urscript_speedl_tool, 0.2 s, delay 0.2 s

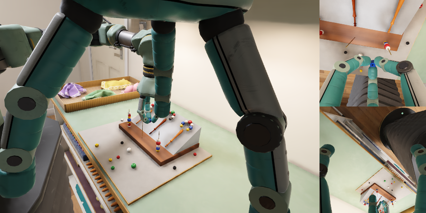R -3 88 116, 0 100 0, -79 0 62, 142, tips 0 -82 147, 71 41 147, -71 41 147. L -13 299 569, 0 100 0, 98 0 -20, 9, tips 0 12 146, 11 -6 146, -12 -7 147. Base. Camera 448, 3 41 91, 100 -7 0

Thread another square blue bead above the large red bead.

speedl(in_tool([0.000, 0.000, 0.000, 0.00, 0.00, 0.00]), a=5) # right
rq_move(0) # right
set_thumb([0.000, 0.000, 0.000]) # right
set_index([0.000, 0.000, 0.000]) # right
set_middle([0.000, 0.000, 0.000]) # right
speedl(in_tool([-0.021, 0.039, 0.032, 0.00, 0.00, 0.00]), a=5) # left
rq_move(255) # left
set_thumb([0.000, 0.000, 0.000]) # left
set_index([0.000, 0.000, 0.000]) # left
set_middle([0.000, 0.000, 0.000]) # left
set_base([0.000, 0.000, 0.00])
